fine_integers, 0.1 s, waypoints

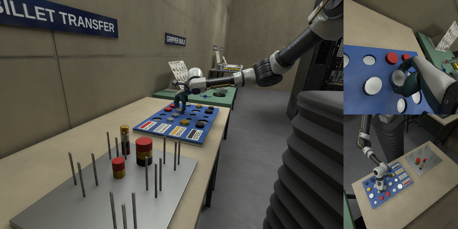R 369 -667 32, 0 0 -100, 42 -91 0, 44, tips 15 16 124, 24 76 126, 5 75 126, -10 43 56, -22 42 51. Base. Camera 463 276 339, -5 -94 -34, -100 4 3
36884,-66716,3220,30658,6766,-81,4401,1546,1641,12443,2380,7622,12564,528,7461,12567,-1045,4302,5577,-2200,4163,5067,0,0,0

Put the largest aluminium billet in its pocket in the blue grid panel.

36884,-66716,2620,30658,6762,-64,2870,1718,4344,11839,2218,6322,12345,543,6102,12172,-1067,4329,5570,-2155,4164,5054,-15,-71,3
